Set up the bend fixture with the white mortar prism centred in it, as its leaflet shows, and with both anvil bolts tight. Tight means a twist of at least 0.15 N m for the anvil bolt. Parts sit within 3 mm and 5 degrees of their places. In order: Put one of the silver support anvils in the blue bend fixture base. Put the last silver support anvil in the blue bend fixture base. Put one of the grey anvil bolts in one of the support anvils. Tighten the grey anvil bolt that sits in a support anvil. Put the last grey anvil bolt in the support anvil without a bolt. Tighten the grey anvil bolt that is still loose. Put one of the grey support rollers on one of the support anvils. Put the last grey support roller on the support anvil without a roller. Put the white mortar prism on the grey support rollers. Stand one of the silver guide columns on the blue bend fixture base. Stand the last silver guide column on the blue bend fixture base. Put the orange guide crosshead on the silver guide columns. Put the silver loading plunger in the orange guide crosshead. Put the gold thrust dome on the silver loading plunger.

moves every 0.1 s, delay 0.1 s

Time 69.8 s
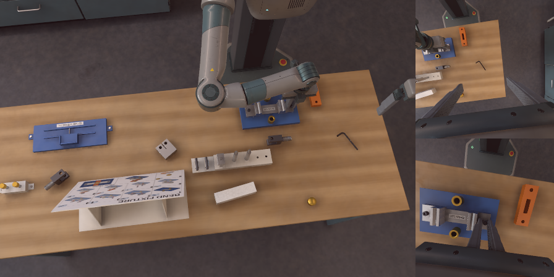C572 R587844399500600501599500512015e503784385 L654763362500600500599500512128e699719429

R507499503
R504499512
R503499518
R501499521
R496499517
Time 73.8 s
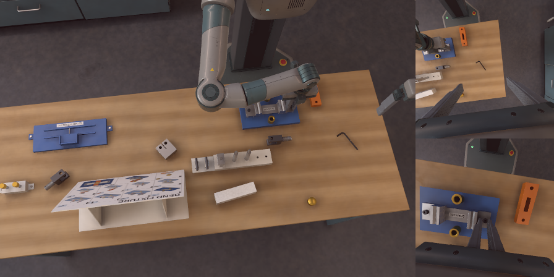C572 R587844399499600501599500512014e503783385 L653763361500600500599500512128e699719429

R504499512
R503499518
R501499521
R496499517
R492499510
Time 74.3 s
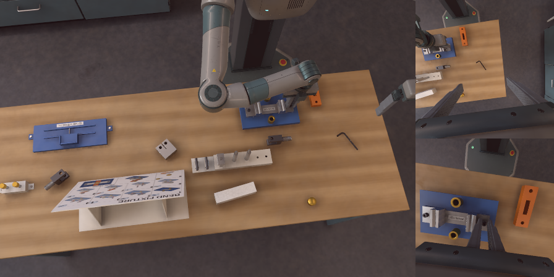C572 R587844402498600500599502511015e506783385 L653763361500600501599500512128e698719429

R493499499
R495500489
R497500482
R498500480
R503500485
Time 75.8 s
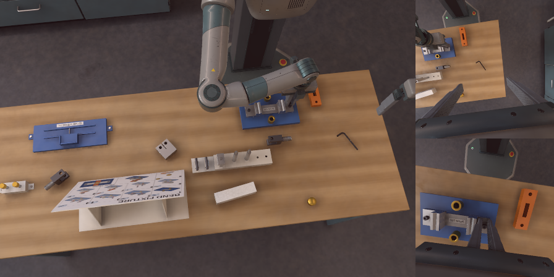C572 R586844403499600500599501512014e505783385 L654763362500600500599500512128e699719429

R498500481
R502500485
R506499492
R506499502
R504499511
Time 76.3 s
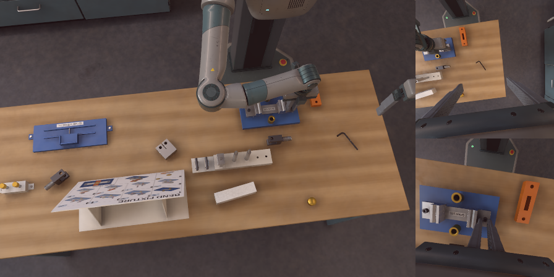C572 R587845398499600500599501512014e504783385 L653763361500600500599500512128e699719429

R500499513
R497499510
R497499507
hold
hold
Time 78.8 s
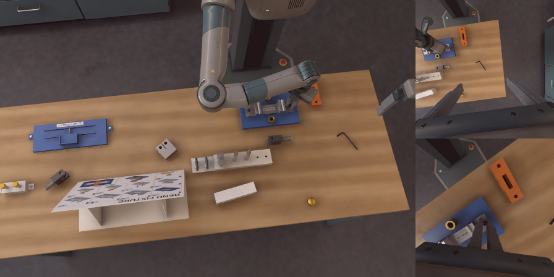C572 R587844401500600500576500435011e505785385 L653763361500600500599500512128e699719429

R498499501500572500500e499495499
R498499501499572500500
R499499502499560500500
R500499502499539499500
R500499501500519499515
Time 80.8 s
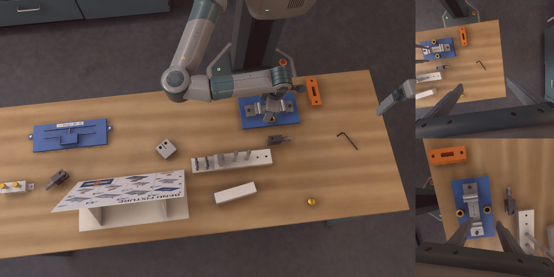C572 R557830386500600500485500401067e476771389 L653763361500600500599500512128e699719429

R420487464500492500500
R418487464500492501500
R418487465500492501500
R418488465499492501500e453490537
R419491464499492500500e459491535
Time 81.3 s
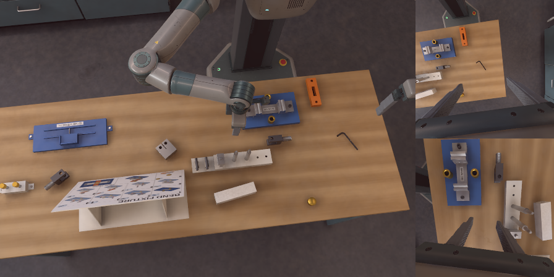C572 R525825371501600501497501400067e450767404 L653763361500600500599500512128e699719429

R422496462499492500500e469493529
R430509456500493500500
R440522449500493501500
R454536445499494501500
R467543446499495501500
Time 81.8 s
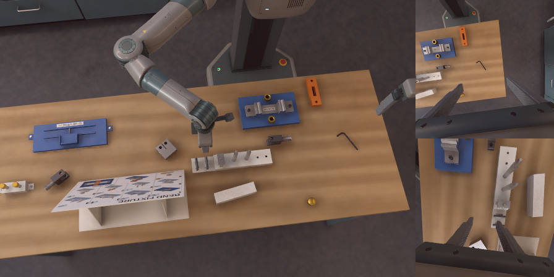C572 R497828354501600501507501400067e437766415 L653763362500600500599500512128e699718429

R480541457499496501500
R489535472
R495522486
R499512495
hold
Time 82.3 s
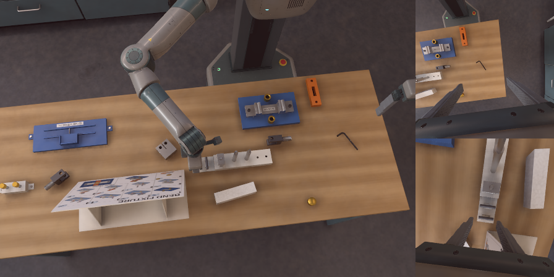C572 R489842340501600501511501401067e442771411 L653763361500600500599500512128e699718429

hold
hold
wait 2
R501498501
R503498501
hold
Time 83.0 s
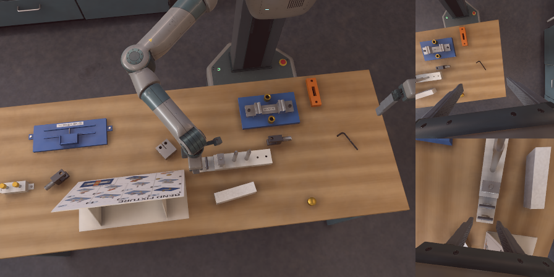C572 R489843339500600500511500401067e442772411 L653763361500600500599500512128e699718429

hold
hold
hold
R502507501
R503514500499499500500
R503518500
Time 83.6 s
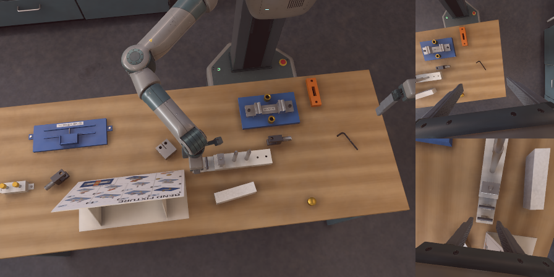C572 R490843339500600500511500401067e442772411 L653763361500600500599500512128e699718429

R502515500
R501510501
hold
hold
R500499501
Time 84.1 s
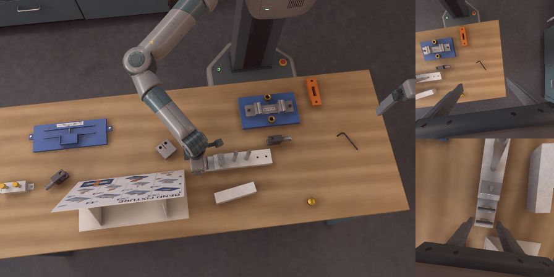C572 R490849339500600500512500401067e443775410 L653763361500600500599500512128e699718429

R500499501500500500460
R500498501500500500460
R500498501500500500460
R500498501500500500490
R501498501500500500490
R501496501500500500490
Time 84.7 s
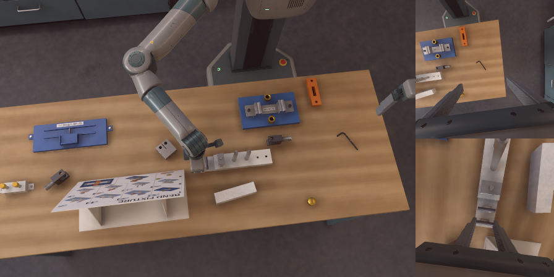C572 R490849339501600500512500401049e443775411 L653763361500600500599500512128e699718429

R501492502
R501486502
R501481502
R501484502
hold
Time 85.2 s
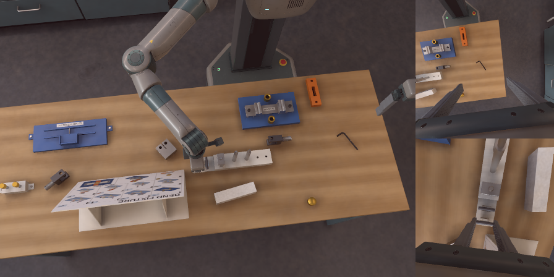C572 R491845339501600500512500401049e443774411 L653763361500600500599500512128e699718429

hold
R500498501
hold
R500498501
hold
hold
R500498501
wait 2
R506491507
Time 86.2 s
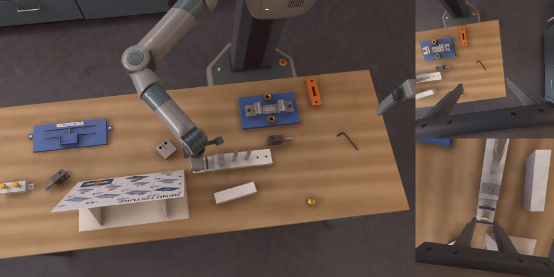C572 R490843339501600500512500401049e442773411 L653763361500600500599500512128e699718429

R513482513
R525468523
R535458532
R545456539e504484494
R551460545e508485491
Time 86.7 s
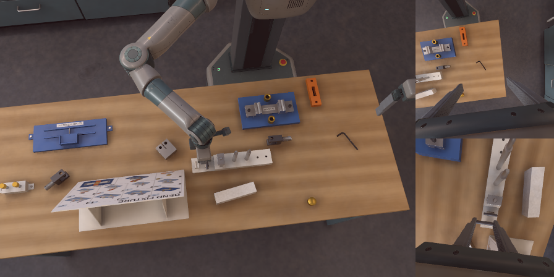C572 R496835345501600499512499401049e441770411 L653763361500600501599500512128e699718429

R556468549e510486489
R558476552
R558485555
R559491556
R559497557
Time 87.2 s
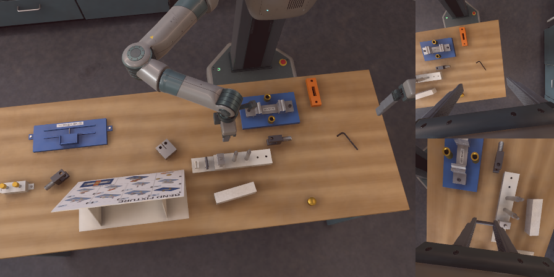C572 R520823366500600499512499401049e445765408 L653763361500600501599500512128e698719429

R559502557
R558512555
R556522553
R551529548
R545532542
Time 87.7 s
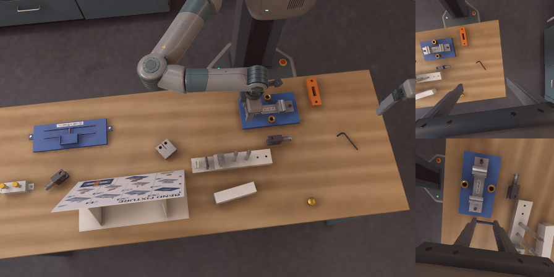C572 R540825385500600499512499401049e457767399 L653763361500600501599500512128e698719429

R533529531
R521525519
R510516510
R504509505
hold
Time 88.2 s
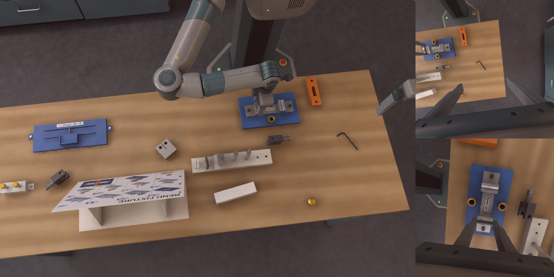C572 R553837397500600500512500401049e469775393 L653763361500600500599500512128e698719429

R500500501
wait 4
R499500501
hold
hold
R500502500
R500505500
R500507500
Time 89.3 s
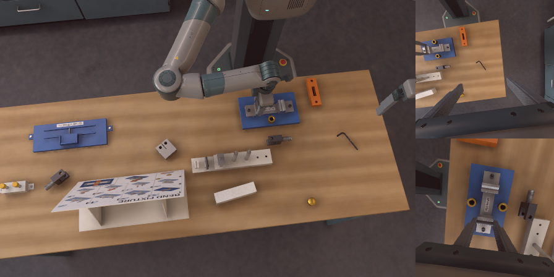C572 R553838397500600500512500401049e469776393 L653763361500600500599500512128e698719429

R501507500
R501505500500500499500
R500503500500500499519
hold
R500501501500500500500
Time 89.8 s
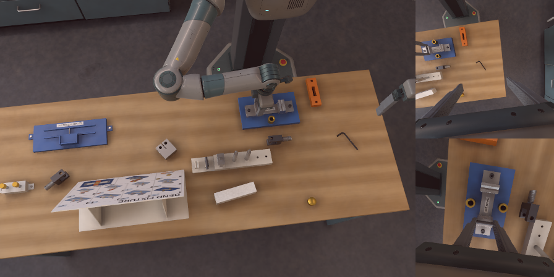C572 R553840397501600500512500401049e468778394 L653763361500600500599500512128e698719429

hold
R500499501
hold
hold
R499487501e499490499
R497476498e497483499
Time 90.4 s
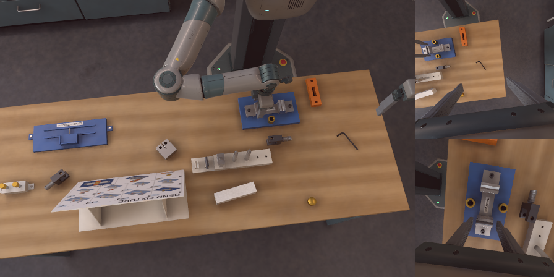C572 R553841396501600500512500401068e468778394 L653763361500600500599500512128e698719429

R487469488e488477503
R474471476
R460475461
R451478452
R446482446
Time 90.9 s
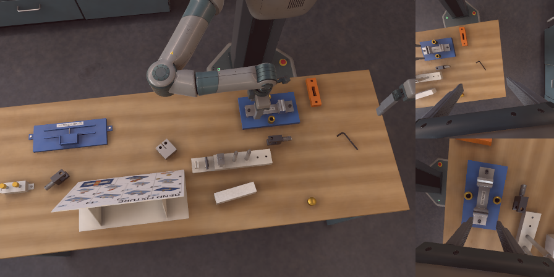C572 R547831390501600500512500401068e462771396 L653763361500600500599500512128e699719429

R443484445
R442487445
R442488445
R444492443499501501500
R445497442
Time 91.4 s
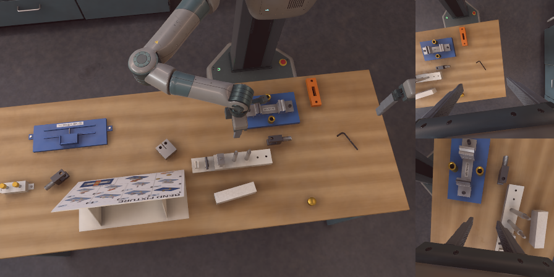C572 R528826370501600501512501401068e449767405 L653763361500600500599500512128e699719429

R446506443e495499504
R448517447e498503502
R457533457e501510500
R468545468
R480545481
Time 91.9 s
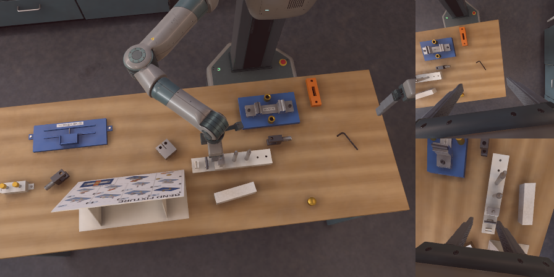C572 R505829346501600501511501401068e445767407 L653763361500600500599500512128e699718429

R489538490
R496523496
hold
hold
hold
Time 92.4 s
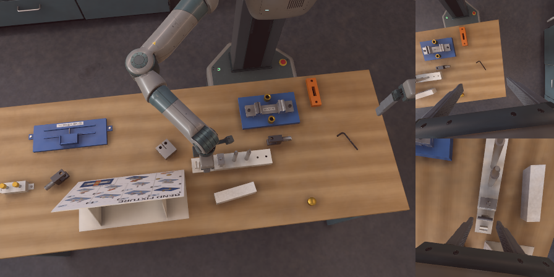C572 R499842340501600501511501401068e446772407 L653763361500600500599500512128e699719429

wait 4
R501499502
hold
hold
hold
R502507500
R502514500
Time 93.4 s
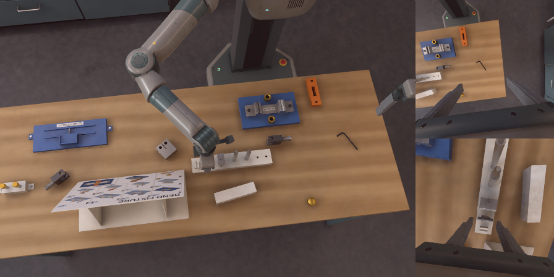C572 R499843341500600500511500401068e446772407 L653763361500600500599500512128e699719429

R503518500
R502515501
R501509501
hold
hold
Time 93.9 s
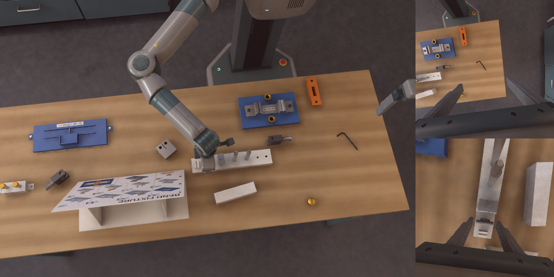C572 R500848340500600500511500401068e447775407 L653763361500600501599500512128e699719429

hold
R501499501499500500460
R501499501499500500460
R501499501500500500460
R500499501500500500490
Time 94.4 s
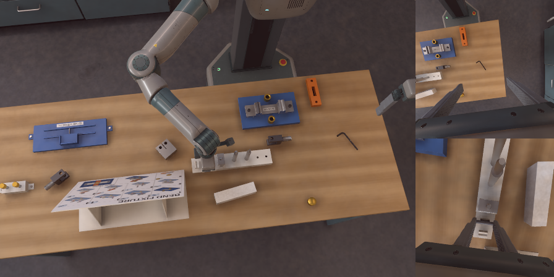C572 R500849340500600500511500401049e446775407 L653763361500600500599500512128e699719429

R501497501500500500490
R501493501500500500490
R501488501
R501481501
R501481502
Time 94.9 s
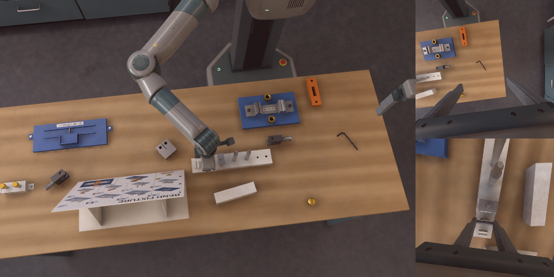C572 R500847340501600500511500401049e447775407 L653763361500600501599500512128e699719429

hold
hold
R500497501
hold
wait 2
R501487501
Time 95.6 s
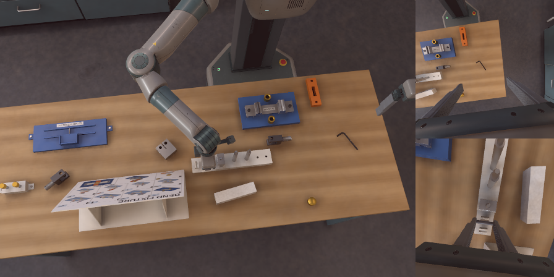C572 R500843341501600500511500401049e446773407 L653763361500600500599500512128e699719429

R502474502
R508459506
R516451513
R529448522
R540449530
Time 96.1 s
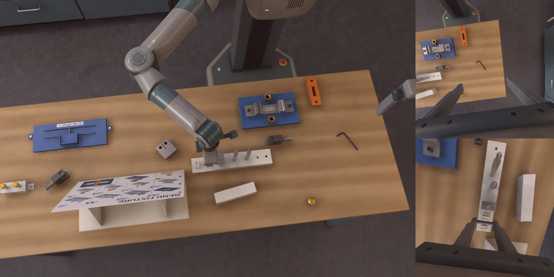C572 R503831342501600500511500401049e446769407 L653763361500600501599500512128e699718429

R550454537e514480488 Le497501497
R556460542
R560470546
R563480549
R564489552
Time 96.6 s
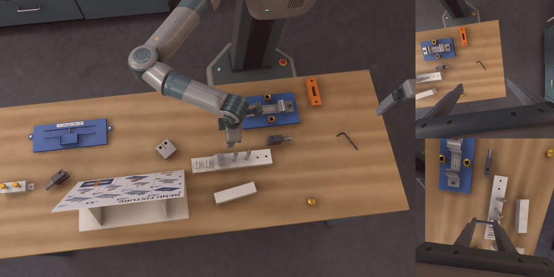C572 R523815357500600499511499401049e451761403 L653763361500600501599500512128e699719429

R566495553
R567499553
R567502553e547500473
R567510551e551502474
R565519550
